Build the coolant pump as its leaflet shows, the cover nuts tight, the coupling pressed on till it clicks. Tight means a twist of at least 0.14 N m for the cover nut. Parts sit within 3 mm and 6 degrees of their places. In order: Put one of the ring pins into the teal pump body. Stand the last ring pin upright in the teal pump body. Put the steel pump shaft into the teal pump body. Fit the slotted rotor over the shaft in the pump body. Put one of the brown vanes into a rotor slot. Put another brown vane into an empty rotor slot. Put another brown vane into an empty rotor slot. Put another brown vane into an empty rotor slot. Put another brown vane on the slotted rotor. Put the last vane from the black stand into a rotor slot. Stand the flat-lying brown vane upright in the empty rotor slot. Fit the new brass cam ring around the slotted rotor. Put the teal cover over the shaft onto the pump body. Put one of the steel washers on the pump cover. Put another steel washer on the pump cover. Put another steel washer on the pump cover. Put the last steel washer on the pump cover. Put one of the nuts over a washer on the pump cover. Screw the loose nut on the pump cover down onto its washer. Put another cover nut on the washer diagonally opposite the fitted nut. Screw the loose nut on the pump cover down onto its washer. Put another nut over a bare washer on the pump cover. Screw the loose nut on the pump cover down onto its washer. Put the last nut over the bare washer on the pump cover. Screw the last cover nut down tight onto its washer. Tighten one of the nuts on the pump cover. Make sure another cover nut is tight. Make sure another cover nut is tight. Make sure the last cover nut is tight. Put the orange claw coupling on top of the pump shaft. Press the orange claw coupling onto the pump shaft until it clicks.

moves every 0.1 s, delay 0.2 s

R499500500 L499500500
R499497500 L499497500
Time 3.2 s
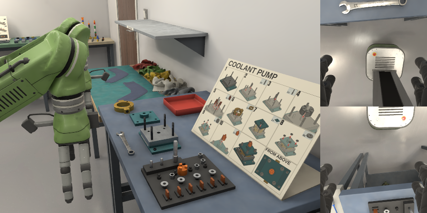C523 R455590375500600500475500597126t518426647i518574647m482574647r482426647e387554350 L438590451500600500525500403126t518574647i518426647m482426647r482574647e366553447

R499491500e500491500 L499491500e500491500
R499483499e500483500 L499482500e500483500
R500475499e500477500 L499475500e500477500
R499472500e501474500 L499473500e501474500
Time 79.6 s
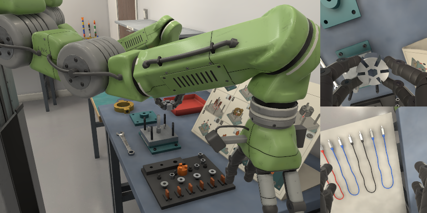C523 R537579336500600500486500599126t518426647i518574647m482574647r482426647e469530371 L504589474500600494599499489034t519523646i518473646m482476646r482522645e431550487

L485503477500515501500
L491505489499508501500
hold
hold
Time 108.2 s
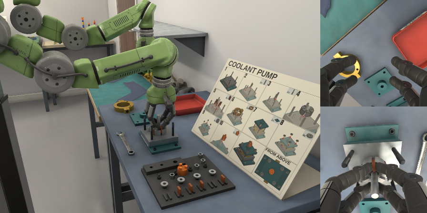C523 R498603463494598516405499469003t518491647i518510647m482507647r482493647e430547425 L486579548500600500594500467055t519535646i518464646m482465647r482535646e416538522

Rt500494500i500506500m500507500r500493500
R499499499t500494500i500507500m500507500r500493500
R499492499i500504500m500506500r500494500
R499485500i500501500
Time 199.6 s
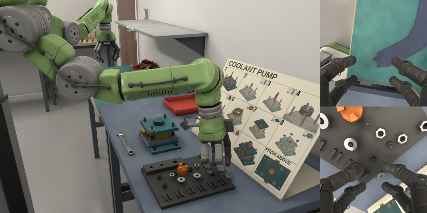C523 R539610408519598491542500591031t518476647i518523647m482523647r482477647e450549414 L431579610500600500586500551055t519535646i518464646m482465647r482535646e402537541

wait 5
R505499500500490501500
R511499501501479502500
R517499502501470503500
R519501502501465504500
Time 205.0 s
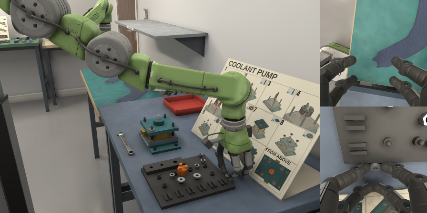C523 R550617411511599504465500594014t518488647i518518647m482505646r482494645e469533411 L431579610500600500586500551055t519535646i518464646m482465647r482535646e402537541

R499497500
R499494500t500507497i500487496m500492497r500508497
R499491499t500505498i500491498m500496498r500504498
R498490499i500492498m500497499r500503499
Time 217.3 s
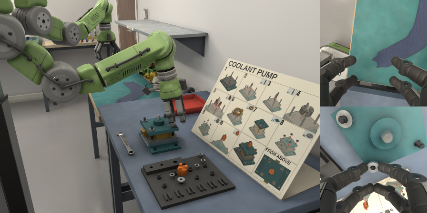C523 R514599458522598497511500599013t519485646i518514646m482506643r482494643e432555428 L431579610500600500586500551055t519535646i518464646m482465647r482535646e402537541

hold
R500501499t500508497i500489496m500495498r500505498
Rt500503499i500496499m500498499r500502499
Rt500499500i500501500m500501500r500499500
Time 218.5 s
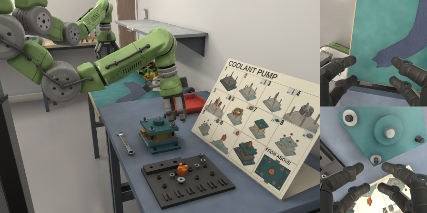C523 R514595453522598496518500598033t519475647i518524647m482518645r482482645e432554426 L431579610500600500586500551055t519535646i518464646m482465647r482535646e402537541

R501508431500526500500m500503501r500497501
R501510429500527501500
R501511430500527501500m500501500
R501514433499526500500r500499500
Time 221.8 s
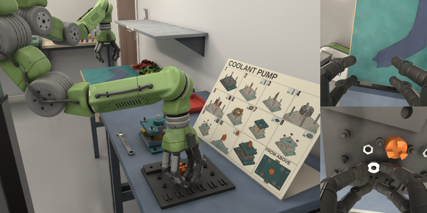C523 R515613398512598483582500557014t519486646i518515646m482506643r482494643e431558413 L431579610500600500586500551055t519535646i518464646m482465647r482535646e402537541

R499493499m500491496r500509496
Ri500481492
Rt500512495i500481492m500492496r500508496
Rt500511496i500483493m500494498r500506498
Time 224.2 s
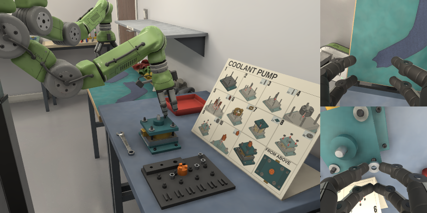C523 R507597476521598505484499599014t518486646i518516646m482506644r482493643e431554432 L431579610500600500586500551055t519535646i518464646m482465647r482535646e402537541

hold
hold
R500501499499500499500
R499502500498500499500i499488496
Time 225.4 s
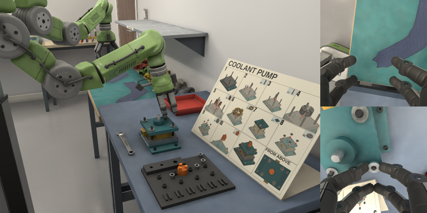C523 R507600476522597503484501599014t518486647i518516646m482507644r482493643e430555433 L431579610500600500586500551055t519535646i518464646m482465647r482535646e402537541

hold
hold
hold
hold
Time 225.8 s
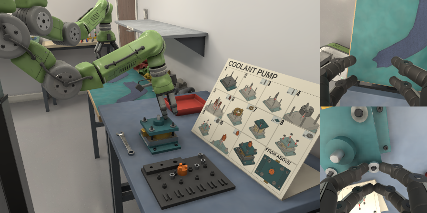C523 R507600476523597503484501599014t518486647i518516646m482507644r482493643e430555433 L431579610500600500586500551055t519535646i518464646m482465647r482535646e402537541

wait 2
R499501499t500504498i499494498m500499499r500501499
Rt499500500i500499500m500499500r500501500
Rt500499500i500501500m500501500r500499500
Rt500498500i500502500m500502500r500498500
Rt501497500i500502500m500503500r500497500
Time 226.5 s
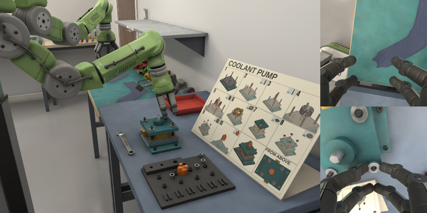C523 R507600476523597503484501599016t518485646i518517647m482507644r482493644e430555433 L431579610500600500586500551055t519535646i518464646m482465647r482535646e402537541

R499499498t500497500i500503500m500503500r500497500
R499490498500498500500t500493501i500505500m500509502r500491502
R500480497500494499500t500493500i500503500m500510502r500490502
R503478490501484499500t500496500m500509502r500491502
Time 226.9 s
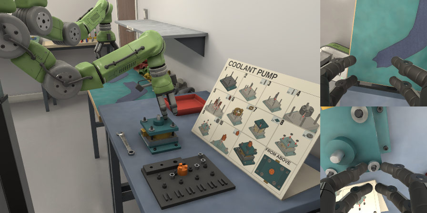C523 R507599476522597503483501599022t518482646i518520647m482511644r482489644e430555432 L431579610500600500586500551055t519535646i518464646m482465647r482535646e402537541

R507484481501473499500m500506502r500494502
R512490472501464498500t500501500
R516496466501459498500m500502501
R518500463502456498500r500499500
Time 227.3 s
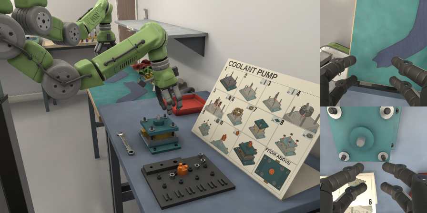C523 R510592470522597512451500587028t518478646i518522647m482520647r482480646e431554429 L431579610500600500586500551055t519535646i518464646m482465647r482535646e402537541

R518502462502455498500m500501500
R518503462502454498500
R518504463502454499500
R518506464502454499500
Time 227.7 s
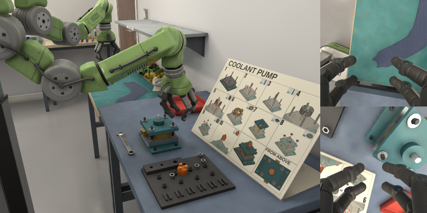C523 R518593455511596526408500540027t518478646i518522647m482521647r482479646e437551422 L431579610500600500586500551055t519535646i518464646m482465647r482535646e402537541

R517509464503455500500
R516514467503456500500
R514519472502458500500
R509522481501463500500
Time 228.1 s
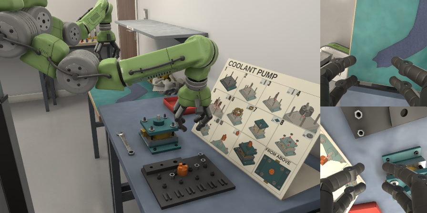C523 R525597441492594532403499477027t518478646i518522647m482521647r482479646e453543417 L431579610500600500586500551055t519535646i518464646m482465647r482535646e402537541

R505522488501469500500
R502522494501479499500
R500520498500487499500
R498513500
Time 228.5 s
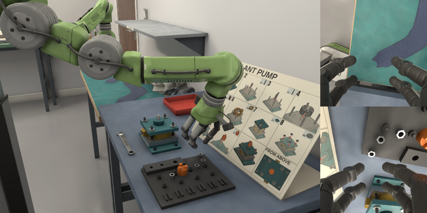C523 R527606435477594527422500437027t518478646i518522647m482521647r482479646e465534416 L431579610500600500586500551055t519535646i518464646m482465647r482535646e402537541

hold
R499500499500500499500
hold
hold
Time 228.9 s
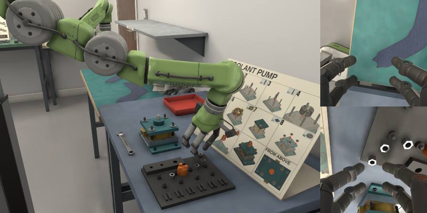C523 R527610435477594525426500433027t518479646i518522647m482521647r482479646e467534417 L431579610500600500586500551055t519535646i518464646m482465647r482535646e402537541

R499503500500501500500
R499508500
R499509500
R499507499
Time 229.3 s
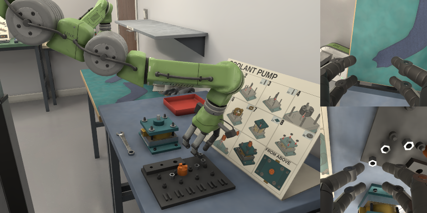C523 R527612436477594526425500433027t518479646i518522647m482521647r482479646e467533417 L431579610500600500586500551055t519535646i518464646m482465647r482535646e402537541

R499504499
hold
hold
hold
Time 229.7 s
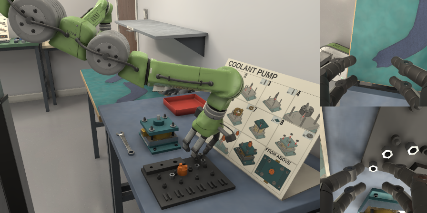C523 R528614436477594526425500433027t518479646i518522646m482521647r482479646e468533417 L431579610500600500586500551055t519535646i518464646m482465647r482535646e402537541

Rt500504500i500495500m500495500r500505500
R498499499500499500500
Rt500504500m500495500
R499500499500501500500t500504500i500495500m500494500r500505500
Rt500504500i500495500m500494500r500505500
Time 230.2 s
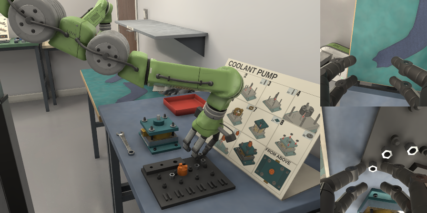C523 R527614435476594525426500433019t518482646i518517646m482517647r482483646e468533417 L431579610500600500586500551055t519535646i518464646m482465647r482535646e402537541

Rt500504500m500494500r500505500
Rt500504500i500495500r500505500
R498499500t500504500i500496500
R498497500t500507497i500489495m500489495r500510495
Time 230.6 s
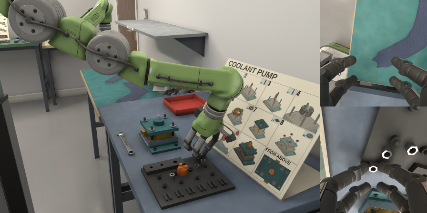C523 R528614435477594525425499434011t518486647i518514647m482511647r482488647e468533417 L431579610500600500586500551055t519535646i518464646m482465647r482535646e402537541

R499494500t500515493i500478489m500478489r500520489
R500489499t500516491i500476487m500478487r500520488
R499486499t500509496i500487494m500491495r500508496
R498490499t500506497i500490496m500494497r500505498
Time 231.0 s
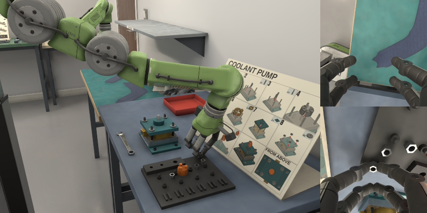C523 R528612436477594525425500434007t518488646i518512646m482505644r482494644e467533417 L431579610500600500586500551055t519535646i518464646m482465647r482535646e402537541

Rt500507497i500489495m500493497r500507497
Rt500508497i500487495m500492496r500508497
Rm500491496
R498499500501498500500t500509496
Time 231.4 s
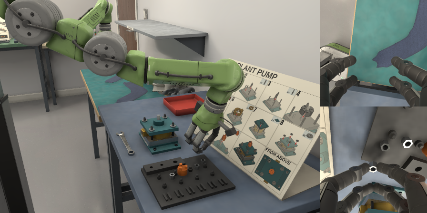C523 R527609436477594525425500434008t518487646i518512646m482505644r482494644e466534417 L431579610500600500586500551055t519535646i518464646m482465647r482535646e402537541

R495493503501491500500
R492486507500481500500
R486483513500472500500
R481484519500467501500i500486494m500490495r500510496
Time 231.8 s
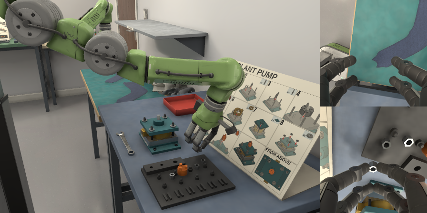C523 R526607437474594523435500424008t518488646i518512646m482505644r482494644e467532418 L431579610500600500586500551055t519535646i518464646m482465647r482535646e402537541

R477485523500463501500t500512495i500483492m500487493r500513494
R476484524500461501500t500514494i500480490m500484492r500515492
R475484524500461502500t500516492i500477488m500481489r500518490
R476485523499462502500t500517492i500475487m500479488r500520489
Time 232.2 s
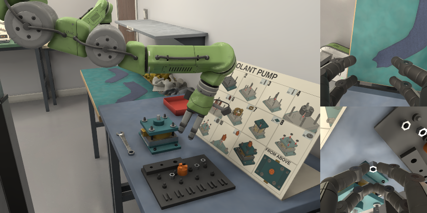C523 R518600446466594507480500402008t518488646i518511646m482505644r482494644e464530426 L431579610500600500586500551055t519535646i518464646m482465647r482535646e402537541

R479487520499467501500t500519490i500473485m500477486r500522487
R482489516499472501500
R485493512500478501500
R489497509500484501500t500516492i500476488m500481489r500518490
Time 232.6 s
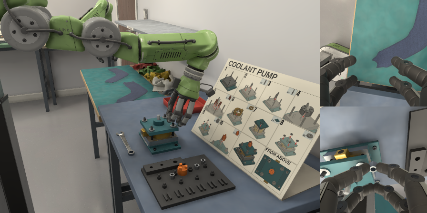C523 R509595454466593489528499404007t518488646i518511646m482505644r482494644e459525435 L431579610500600500586500551055t519535646i518464646m482465647r482535646e402537541

R494499504500492501500t500510496i500485493m500489495r500511495
R497499501t500507497i500488495m500492496r500507497
hold
hold
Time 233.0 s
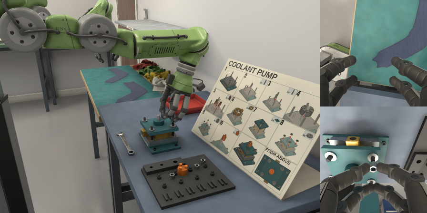C523 R507594457467593484542499409008t518488646i518512646m482505644r482494644e457524437 L431579610500600500586500551055t519535646i518464646m482465647r482535646e402537541

R500499499500500503500
R500499499499500505500
R500501499500500504500
R499502499
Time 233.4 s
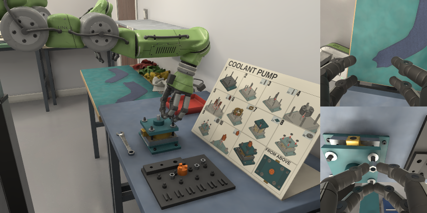C523 R507594457463592483542500409008t518487646i518511646m482505644r482494644e459522438 L431579610500600500586500551055t519535646i518464646m482465647r482535646e402537541

R499503498
R499502498
R498503499
R499503499
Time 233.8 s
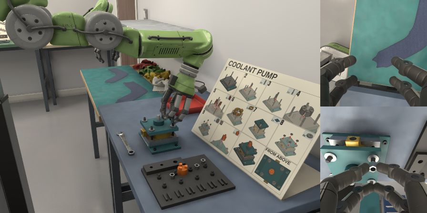C523 R507596456462591484541501409008t518487646i518511646m482505644r482494644e460523438 L431579610500600500586500551055t519535646i518464646m482465647r482535646e402537541

R499504499
R499503499
hold
hold
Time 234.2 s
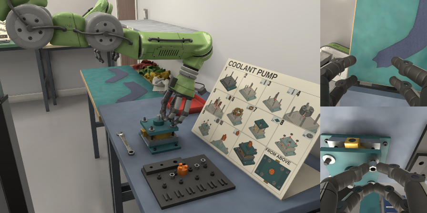C523 R507597457462591483542501409008t518487646i518512646m482505644r482494644e461524438 L431579610500600500586500551055t519535646i518464646m482465647r482535646e402537541

Rt500511495i500484493m500488494r500512494
Rt500509496i500487495m500491496r500508496
R498500499500501500500i500488495
R498500499500506500500t500508497
R498500499500513500500t500509496i500486494m500490495r500509496
R498500500500524500500t500511495i500484492m500488493r500512494
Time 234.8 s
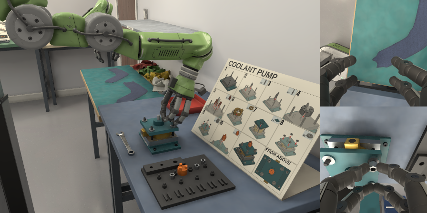C523 R507597457462591484540501408008t518488646i518512646m482505644r482494644e460524438 L431579610500600500586500551055t519535646i518464646m482465647r482535646e402537541

R499501501500534500500t500508497i500488495m500492496r500507497
R499500502500545500500t500510496i500486494m500489495r500510495
R500500502500553500500t500512495i500483493m500487494r500513494
R501500502501557500500t500514494i500480491m500484492r500516492
